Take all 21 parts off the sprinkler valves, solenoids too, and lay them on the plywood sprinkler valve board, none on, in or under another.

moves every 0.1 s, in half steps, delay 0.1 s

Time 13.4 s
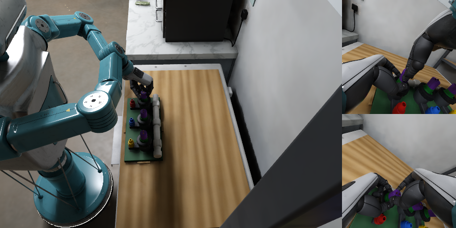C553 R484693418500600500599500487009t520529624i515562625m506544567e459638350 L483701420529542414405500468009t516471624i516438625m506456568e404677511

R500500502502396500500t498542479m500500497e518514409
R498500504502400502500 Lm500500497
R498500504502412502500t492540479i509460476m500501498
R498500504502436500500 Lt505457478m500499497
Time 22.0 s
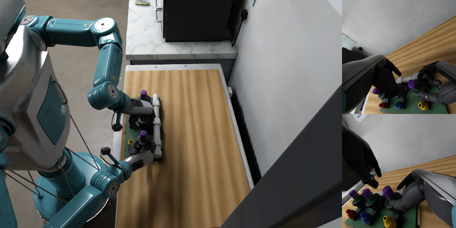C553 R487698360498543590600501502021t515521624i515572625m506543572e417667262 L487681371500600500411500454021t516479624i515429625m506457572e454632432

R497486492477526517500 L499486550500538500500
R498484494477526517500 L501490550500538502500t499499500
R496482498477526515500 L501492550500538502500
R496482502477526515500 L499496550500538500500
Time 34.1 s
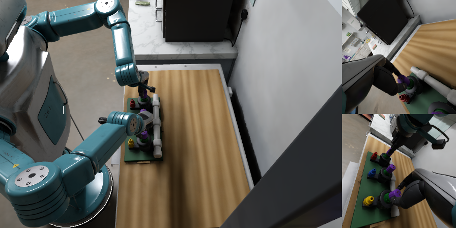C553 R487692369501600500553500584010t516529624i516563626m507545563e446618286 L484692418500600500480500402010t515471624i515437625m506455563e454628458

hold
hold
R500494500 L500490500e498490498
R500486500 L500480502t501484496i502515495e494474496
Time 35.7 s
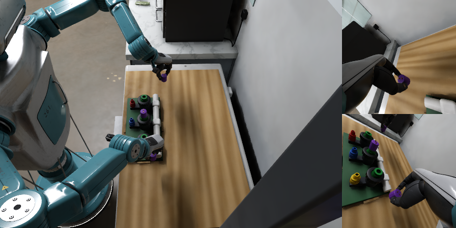C553 R497698348500600501575500566010t515529624i515564626m507545563e439626275 L505693444499600501426500433011t516471624i515436625m506455563e445625483

R509546483498514500500 L531550540498536500500
R505542488500512500500 L526556534498536500500e484526531
R502536494500510498500 L518556525500534498500
R500532498500508498500 L513552515500528498500t500487496i502512496
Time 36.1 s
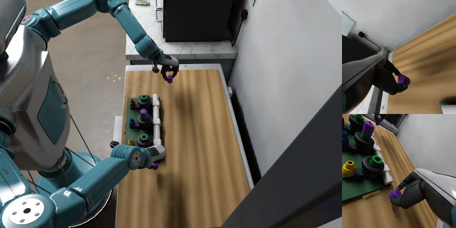C553 R498708344500600500581500558010t515529624i515564626m507545563e441631275 L512704452499600501410500455011t516471624i515436625m506455563e442631490

R500526500 L508544507498520500500
R500520500500502500500 L502536502498512500500
R500514500e502514500 L500526500
R500510500e500516498 L500518500
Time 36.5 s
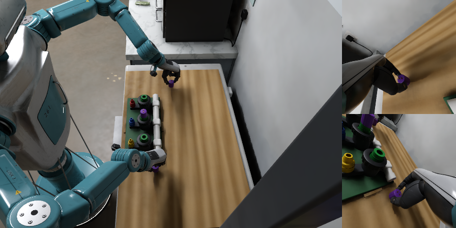C553 R498713344500600500583500556010t515529624i515564626m507545563e442635275 L513713453500600500405500468010t515471624i515436625m506455563e441636493

Re498512496 L500508500
L500504500500500500500
hold
Rt500514496
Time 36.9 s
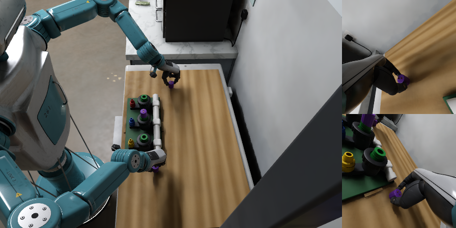C553 R498714344501600500583499556010t515529624i515564626m507545563e441637274 L513714453500600500405500468010t515471624i515436625m506455563e441638493

Rt500510497i502489497 Lt500491498i501509498
Rt500503499i500496499 Lt500497499i500503499
R500502500t500499500i500501500 L500502500t500501500i500499500
Rt500499500 Lt500501500i500499500
Rt500499500i500502500 L500500500t500502500i500498500
R500498500t500498500i500502500 L500492500t500502500i500498500
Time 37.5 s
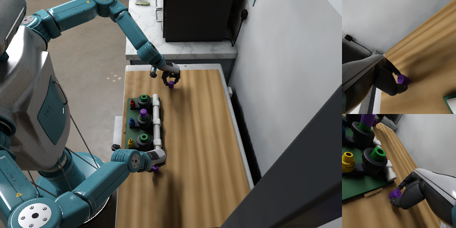C553 R498714344500600500583500555013t515527624i515566626m507545563e441637274 L513714453500600500405500468013t515473624i515434625m506455563e441638493

R500492500t500495500i500506500m500500502 L500480500t500505500i500495500m500501502
R500482500t500494500m500499505 L500464500m500501505
R498476500t500496500m499500506 L498452500500504500500m500500506e492468503
R498470500t500499500m499500506 L489446491500516500500m500500506e483466513
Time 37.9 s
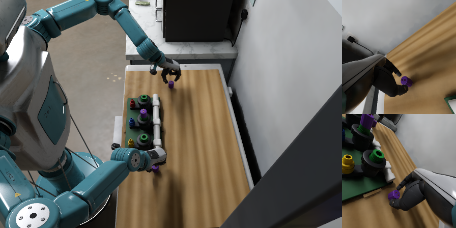C553 R498711344500600500583500555021t515522624i515571626m507544567e441636274 L513709453500600500405500468019t515477624i515429625m506456566e440636494

R500464500m500500505 L479448483500528500500i500499500m500500506
R496458504500494500500m500500502 L470456472500534500500m500500502
R489452511502486500500m500500502 L462462465500536498500m500500502
R479454521502482500500m500500502 L456470461500536498500m500500502
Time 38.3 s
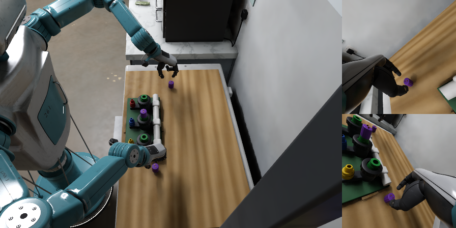C553 R497703345501600500581499558021t515522624i515572626m506544572e439632273 L508698449501600500401501488021t515478624i515428625m506456572e436630497

R468458530500480500500 L454476461498536500500
R459466537500480500500 L454482461498536500500
R455476543502480500500m500500501e500492504 L453484459500536500500m500500501e483486511
R453484545502478498500e503484508 L453486457500536500500
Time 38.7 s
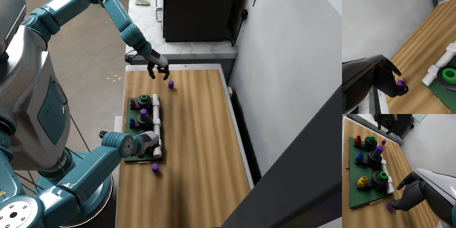C553 R490695352501600501572499569021t515522624i515572626m506544573e438628273 L498693441502600499401502515021t515478624i515428625m507456574e431628502

R451490545502478498500 L453490457500536500500
R453498543500480500500 L453494459498536500500
R457504541500482500500 L451496459498536500500
R462512536502484500500 L451498459500536500500
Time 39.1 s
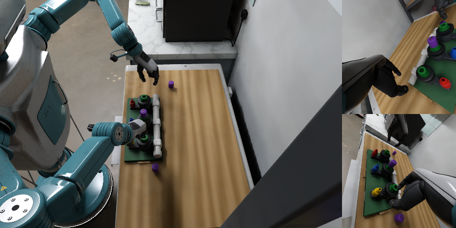C553 R480693362502600502560498580021t515522624i515572626m506544574e440626275 L488691432502600499409503541021t515478624i515428625m507456574e428626503

R468520530502484500500 L453502457500536500500
R479528521502486500500 L453508457498536500500
R487534511502490500500 L453516459500536500500e506502496
R494536504 L458528463500536500500e510504495
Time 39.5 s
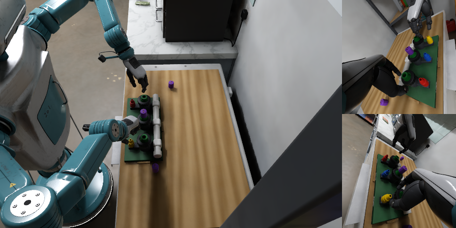C553 R474698367502600503552496586021t515522624i515572626m506544574e443628278 L477692423503600498423503564021t515478624i515428625m507456574e428626504

R500534500 L468540470498534500500e514510493
R502530500e504512498 L481548485498524502500e512522495
R500524500 L492550495500512500500e512526495
R500518500 L498544498500504500500e510528499
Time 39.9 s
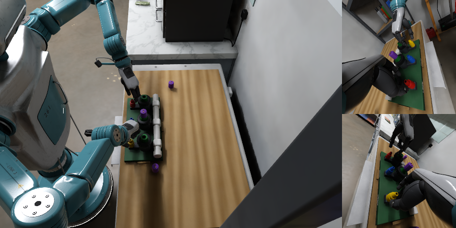C553 R474705368502600504551496586021t515522624i515572626m506544574e444632279 L471700418502600497438503579021t515478624i515428625m507456574e431629502

R500518500 L500536500e508524497
R500512500 L502524500
R500506500 L500516500
hold
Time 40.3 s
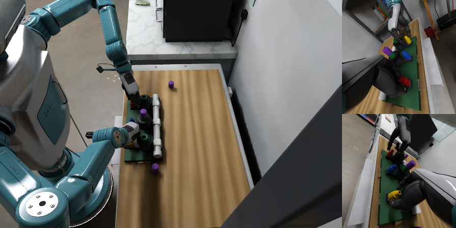C553 R474708368502600504551496586021t515522624i515572626m506544574e445634279 L471708417502600497439503579021t515478624i515428625m507456574e432633502

L500502500
R500500500
hold
Rt500503500i500496500 Lt500498500i500502500
Rt500505500i500493500 Lt500496500i500505500
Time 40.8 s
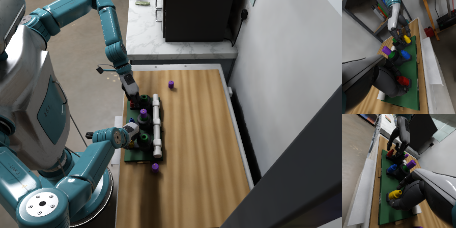C553 R474708368502600504551496586021t515522624i515572626m506544574e445634279 L471708417502600497439503579021t515478624i515428625m507456574e433634502

Rt500505500
Rt500504500i500493500 Lt500496500i500505500
Rt500504500i500493500 Li500505500
Rt500504500i501493500 Lt500497500i500505500
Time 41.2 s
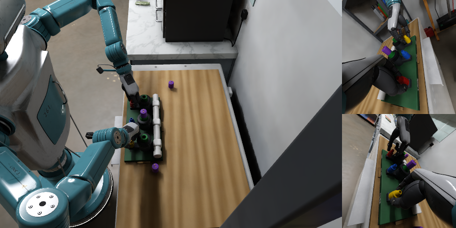C553 R474708368502600504551496586011t515527624i515564626m506544574e445634279 L471708417502600497439503579013t515473624i515434625m507456574e433634502

Rt500501500i501497499 Lt500497500i500505500
Rt500507498i501491497m500500499 Lt500497500i500503500
Rt501514496i502485495m500500497 Lt500496500i500500499
Rt502518494i503481493 Lt500497499i501505498
Rm500500497 Lt501491497i502512496m500500497
Rt502518494i503481493m500500497 Lt502485495i503519494
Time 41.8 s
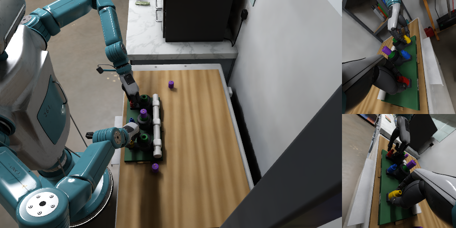C553 R474708368502600504551496586007t515530624i515561626m507544571e445634279 L471708417502600497439503579009t515470624i515437625m507456574e433634502

Rm500500497 Lt502484495m500500497
R498498500m500500497 L500498500m500500497
R498494500 L500496500m500500497
R500492500m500500497 L500492500m500500497
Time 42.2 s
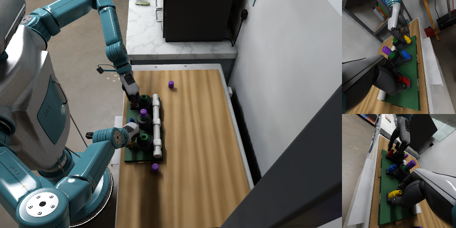C553 R474708368502600504551496586007t515530624i515561626m507544568e445634279 L471708417502600497439503579007t515470624i515439625m507456570e433634502

R500490500 L498490500m500500497
R498488500m500500497 L498488500
R498488500 L498486500t501484495m500500497
Rt501512497i502486496m500500497 Lt501489497i502512496m500500497
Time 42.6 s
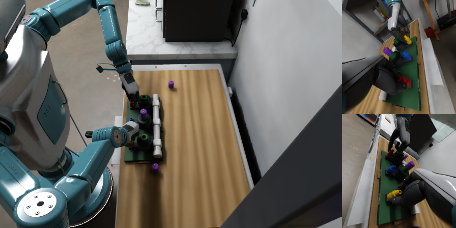C553 R474706368502600504551496586007t515530624i515561626m507544565e445633279 L471706417502600497439503579007t516470624i515439625m507456567e432633502

Rt501507498i502491497m500501498 Lt500494498i501507498m500500497
hold
Rt501508498 Lm500499498
R500498500 Li501507498
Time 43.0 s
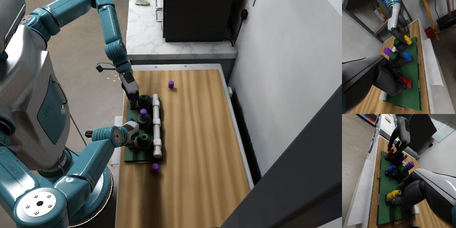C553 R474706368502600504551496586009t515529624i516561626m507545562e445633279 L471706417502600497439503579009t515470624i515438625m507456563e432633502

R500490500t501507499i501493498m500500501 L500494502t501494499i501506499m499500500
R500478500m500499501 L500488502t501495499i501505499m500501501
R504464494500508500500t501506499i500494499m500499502 L500478500m500501502
R513454487498518500500m500499502 L502468500500498500500t500496499i500505498m500500502
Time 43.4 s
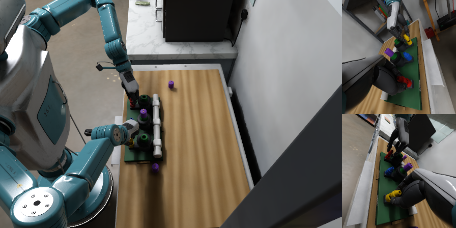C553 R474703367502600504551496586009t515528625i516561626m507545563e444631279 L471704418502600497439503579009t516471624i516438626m507456563e432632502

R528458472500528500500m500500502 L508462507500494500500m500500502
R545468459500534500500i501494498m500500502 L517460517500490500500t500497499i501504499m500500502
R555482450500538500500 L532466532500486500500m500500502
R558492446500538500500t501505499 L545478545500482500500e481488511
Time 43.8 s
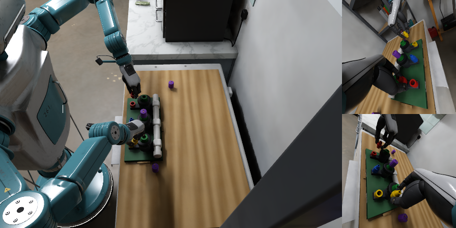C553 R481695360502600503569496573009t516528625i516561626m507544566e440628275 L473696420502600497435504576009t515471624i516438625m507456565e429628503

R558500446500538500500i501495499m500500501e489500489 L553494552500482500500i500504499e487496507
R558504446498538500500 L556506556500480500500m500500501e491504507
R558508448498538500500 L558516558502480500500
R558514448498540498500 L556522556502480500500
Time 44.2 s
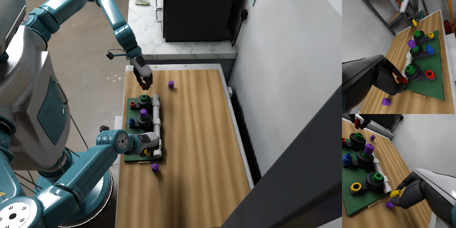C553 R494695348503600502586497551009t516528625i516561626m507544567e438629273 L485695431502600497424503565009t515471624i515438625m507456567e426628506

R558518448500540498500 L551528549500482500500t500495499
R556520448500538500500 L545534543500484498500i501505499
R556522448500538500500 L538536539500484498500t500494499i501506499m500500499
R553528449498538500500 L532538532500484500500m500500498
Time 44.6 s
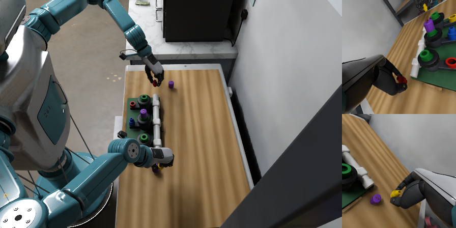C553 R506699337503600501597497523009t516528625i516561626m507544567e439631273 L496702441503600498417503555009t515471624i516438625m507456567e427631506

R551534451498538498500 L526538524500488500500
R549538455500538498500t500506498i500494498 L519538519500490498500e510516495
R538542464500534500500t500507498i500493498e521516521 L511536513500490498500e508514497
R530544474498530500500t501508498i501492497m500500499 L508532507500492500500e508514495
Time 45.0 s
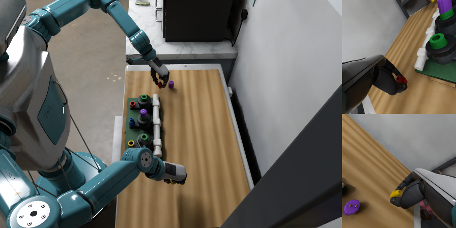C553 R516706326503600501600497495009t516529624i515561626m507544567e442635275 L501710446503600498412504547009t515471624i516438626m507456565e429635505

R517540485498522498500t501509498i501491497m500500498 L504528502500494500500
R507540492500514498500t501508498i501492498m500500497 L500524500
R502528496500508500500t501507499i501494499 L500514500
R500516500t500505499i500496499m499500500 L500508500
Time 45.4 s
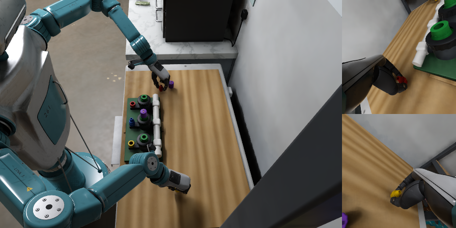C553 R520715323503600500598497481009t516529624i515561626m507544564e446639279 L502716447503600498410503544009t515471624i516438626m507456565e431638504

R500508500m499500502 L500504500
Ri501495498m500500503 L500502500
R500500500
hold
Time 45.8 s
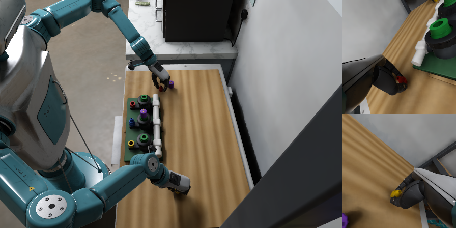C553 R520717323503600499598497480009t516529624i515561626m506544566e446640280 L502717447503600498410504544009t515471624i516438626m507456565e431639504

Rt500504499i500496499 Lt501495499i501505499
Rt500501500i500499500 L500500500t500498500i500502500
R500498500t500499500i500501500 L500498500t500501500i500499500
Rt500499500i500501500 Lt500501500i500499500
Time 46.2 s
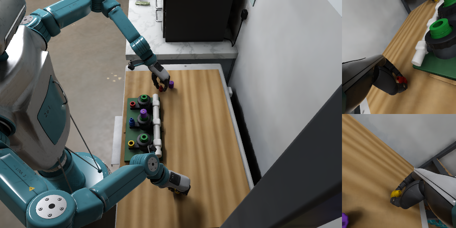C553 R519717323503600499598497480010t516528625i515562626m507544567e446640280 L502716447503600498410504544010t515471624i516438626m507456565e431639504

R500496500t500498500i500502500m500500499 Lt500502500i500498500
R500490500t500497500i500502500 L500494500t500502500i500497500
R500480500t500495500i500507500m500500501 L500488500t500506500i500493500m500500501
R500464500t500490500i500512500m500500502 L500478500t500511500i499488499m500499503
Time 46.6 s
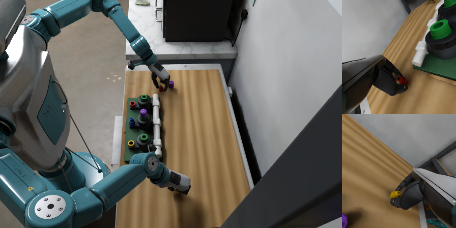C553 R520715323503600499598497480014t515525625i515564626m507544566e446640279 L502716447503600498410503544013t515474624i516435626m507456565e431639504

R498450502500502500500t500486500i500516500m499501504 L500468500t500515500i499485499m500500504
R491438511500514500500t500483500i500517500m499500505 L500458498500502500500t500517500i500483499m499500506
R482434525500526500500t500486500i500514500m500499505 L498450496500506500500t500514500i500486500m499501505
R469442542500534500500t500493500 L493442487502512500500t500507500m500501504e492468501
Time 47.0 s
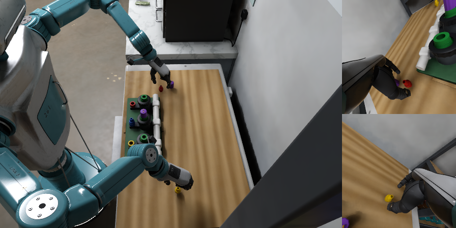C553 R518704325503600499596497474040t515509625i515583626m506544571e445635279 L502708446503600498411504545040t515491624i515416625m506456571e429636505

R460454554500538502500m500500502 L483440477502518502500e494462498
R456466559500538502500m500500501 L475444460502522502500m500500502
R454474563500538502500 L470452446500522502500
R452480563500538502500e530478564 L464466437500522502500
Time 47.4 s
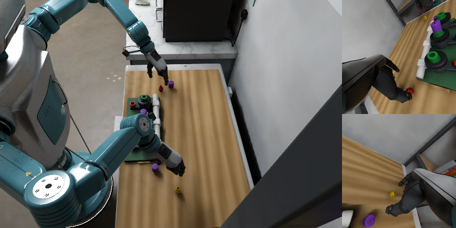C553 R510694336503600499586497449047t515505625i515589626m506544574e450629286 L497696440502600499418503557047t515496624i515411625m506457574e428629505

R452484565500536502500 L462474435502524502500
R451488567500536502500 L462484437502522502500
R451494567502538502500 L464496439500520502500
R452498565502538502500e519484581 L468508446500518502500
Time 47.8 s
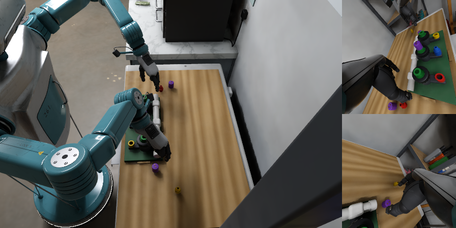C553 R500691351502600499568498427046t515505625i515589626m506544574e456626301 L489691427501600500428501570047t515495624i515411625m506456575e430625502

R452502565500536502500e512470591 L473520454500518502500
R454510563500536502500e508476589 L482530471500514502500e519506487
R458522555500534502500e507500575 L491540487500508500500e511510491
R474534536500524500500 L498538496500504500500
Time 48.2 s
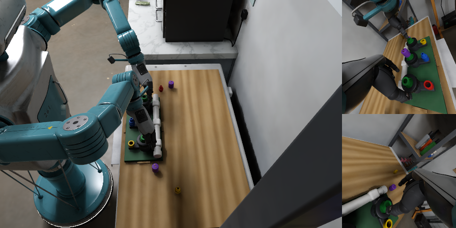C553 R490692365501600500546500411046t515505625i515589626m506544574e460622319 L484696419500600500437500577047t515495624i515411625m506456575e434626498

R487546517500514500500 L498534498
R496544506 L500528498
R500538502502502500500 L500524500
R500526500 L500514502
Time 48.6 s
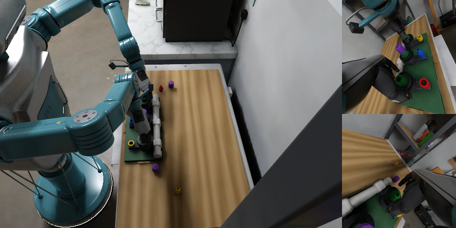C553 R487701368500600500537499407046t515505625i515589626m506544574e461627327 L484703418500600500438500578047t515495624i515411625m506456575e436629497

R500516498 L500510500
R500508500
hold
hold
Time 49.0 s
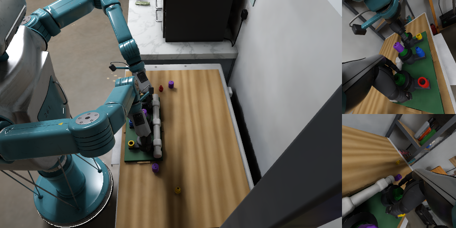C553 R487704368500600500537500407046t515505625i515589626m506544574e462629327 L484705418500600500438500578047t515495624i515411625m506456575e437630497

hold
Rt500503500i500497500 Lt500495500i500505500
R500500498
Rt500503500 Li500505500
Rt500503500i500497500 Lt500496500i500505500
Rt500503500 Lt500496500i500505500
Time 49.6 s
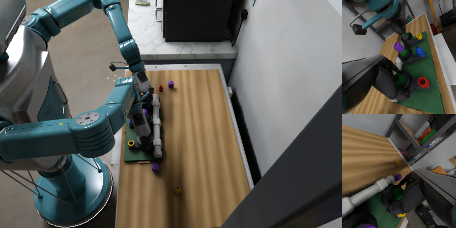C553 R487705368500600500537500407042t515507625i515586626m506544574e462629327 L484705418500600500438500578040t515491624i515416625m506456575e437630497

Rt500503500i500497500 Lt500496500i500505500
Rt500503500i500497500 Lt500497500i501500500
Rt500503500i500497500 Lt501496500i501506500
Rt500503500i500497500 Lt501483498i502519497m500500497
Rt500498500i500496500 Lt502471494i503531493
Ri500495500 L500500500t502467492i503533491m500500497
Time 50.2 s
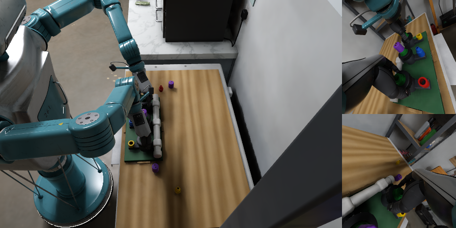C553 R487704368500600500537500407035t515511625i515581626m506544574e462629327 L484705418500600500437500578033t515487624i515421625m506456573e437630497

Ri500499500 Lt502465491i504535490m500500497
R500500500500490502500t501513499i501488498m500500499 L500500500500494500500m500500497
R500500502500474502500t501526496i502476495m500500497 L500500502500480500500m500500497
R500500502500448500500t502535492i504467490 L498500500500460500500m500500497
R500500502500416500500i504467490m500500497 L500500500500438500500
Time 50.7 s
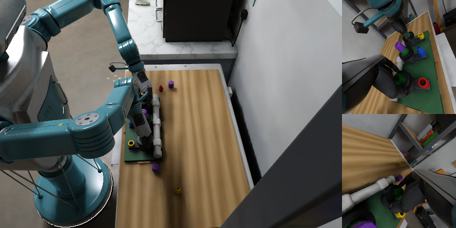C553 R487705368500600500545500411033t517513625i515578625m506544573e462629326 L484705418500600500432500574032t514485624i517421625m506456569e437631497

R502500500500396500500t500535491i504464489m500500497 L502500502500420500500t508466491m500500497e519514481
R502500500500390500500m500500497 L502500502500408500500
R500500500500394500500i506465489m500500497 L502500500500410500500m500500497
R500502500500400502500e475486416 L500500500500424500500e537504448
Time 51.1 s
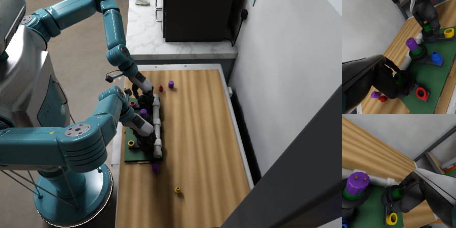C553 R487704369500600500592500461032t516513625i513577625m506544569e459624313 L484705418500600500404500528032t514485624i518421626m506456565e441634493

R500502500500426500500m500500497 L500500500500448500500
R498500498502464500500 L502502500500476500500t506465491m500499499
Rm500500497
hold
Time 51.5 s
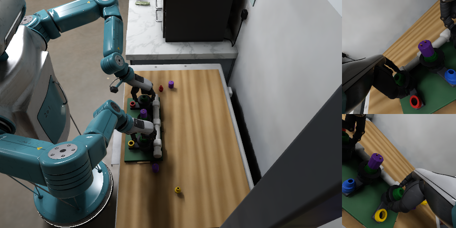C553 R487704369500600500599500514031t516514625i513577625m506544566e455622300 L484704418500600499401500489032t514486624i517422626m506456563e446635485

L500500500
Rt499518497i503481497 Lt503482497i500518497
R500500498t499500500i500500501m500500501 Lt499500500i500501500
R502500500t500499500i500501500 L502500500t500501500i501499500
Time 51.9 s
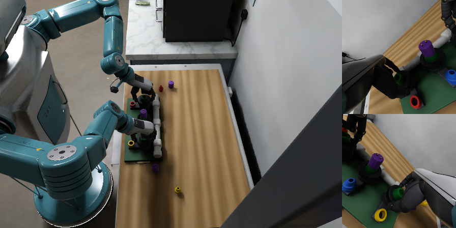C553 R487704369500600500599500514032t516514625i513578625m506544564e455622300 L484704419500600500401500489033t515486625i517422626m506455563e446635485

R504500502t500499500i500501500 L502500502t500501500i501499500
R509502509t500499500i500501500 L509502511t500501500i500498500
R521506521t500498500i500502500 L521506521t500501500i500498500
R530510532t500494500i500507500m500500504 L530510532t499506499i499492500m500501504
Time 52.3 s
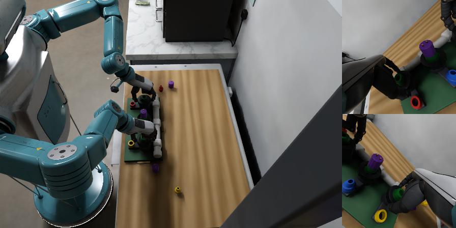C553 R488704369500600500599500514037t515510625i513580626m506544565e455622301 L485704419500600500401500489038t516491625i517420626m506455563e445635486

R536512536t501493500i501512500m500500506 L538512539t499508499i499487500m500501506
R529510516t500491500i501516500m500500506 L529512520t500510500i499483500m500500507
R509506481t500491500i501512500m500500505 L507508480t501510500i499488500m500500506
R499502452m500500504 L497502452t502506500i499495499m500500505e525496462
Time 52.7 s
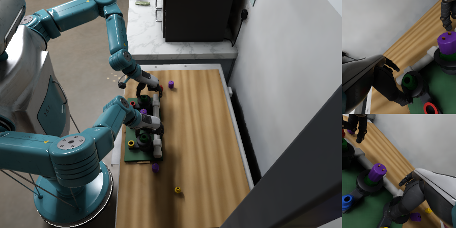C553 R493706375499600500599501514059t516494624i514593626m506544570e458624307 L490706425500600499401500489059t513505623i516405626m506456568e443636489

R508502442t497499500 L506498442
R527502452t495503501 L525500452t506496502m500500502
R544502467t495506502 L542502467t505493502
R553500485t496510503 L551500487t503490503
